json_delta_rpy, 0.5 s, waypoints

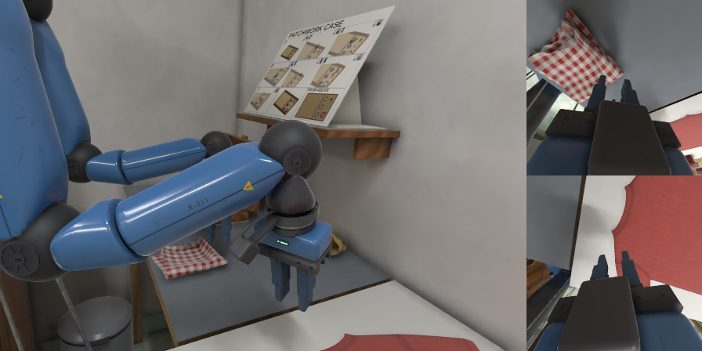R 440 -345 140, 19 9 -98, 48 -88 1, 28. L 456 6 75, 4 -6 -100, 71 -70 7, 30. Base. Camera 185 -682 420, 47 85 -24, 88 -47 6

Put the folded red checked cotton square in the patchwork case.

{"right": {"position": {"x": 0.0, "y": -0.2, "z": 0.1}}, "left": {"position": {"x": 6.0, "y": -11.8, "z": 1.1}, "rotation": {"roll": 3.6, "pitch": 2.0, "yaw": 3.4}}, "base": {"forward": -0.1, "left": 0.0, "turn_left": 0.0}}
